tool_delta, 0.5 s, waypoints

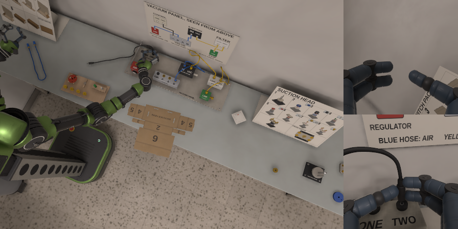R -109 1346 727, 47 6 88, 88 -4 -47, 6, tips 0 -11 127, 12 11 130, -12 12 130. L -835 1114 742, 47 -51 72, 44 84 31, 23, tips 0 20 130, 12 -20 131, -12 -19 131. Base. Camera 1438, 0 97 23, 100 0 0

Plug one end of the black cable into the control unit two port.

R489499500500500500494t500516489i500487492m500486493 L499500500500500500501t500501500i500500500m500500500 B500500500
